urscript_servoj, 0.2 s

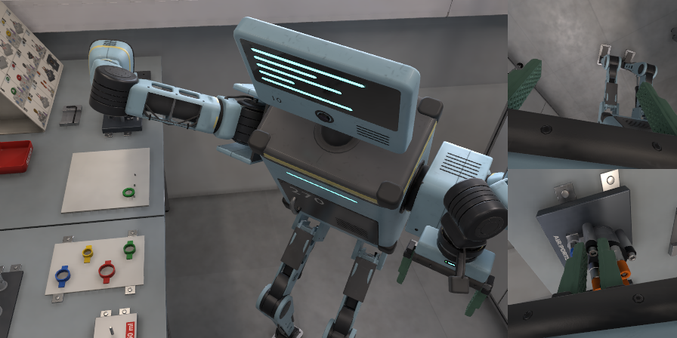R joints 148 41 82 100 77 66 -2, 46 -747 85, -8 -20 -98, 65 -76 10, 14. L joints 31 128 30 129 -43 85 -133, 319 292 244, 0 0 -100, 0 -100 0, 110. Torso joints 366. Base. Camera 909 260 951, -65 -38 -66, -53 85 3
servoj([2.5834, 0.7092, 1.4234, 1.7523, 1.3498, 1.1485, -0.0415]) # right
rq_move(223) # right
servoj([0.5355, 2.2370, 0.5172, 2.2531, -0.7472, 1.4904, -2.3158]) # left
rq_move(0) # left
set_torso([0.366])
set_base([0.000, 0.000, 0.0000])

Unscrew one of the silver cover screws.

servoj([2.6194, 0.7051, 1.4245, 1.7579, 1.3252, 1.1203, -0.3360]) # right
rq_move(253) # right
servoj([0.5345, 2.2356, 0.5156, 2.2549, -0.7490, 1.4889, -2.3154]) # left
set_base([0.000, 0.000, 0.0001])
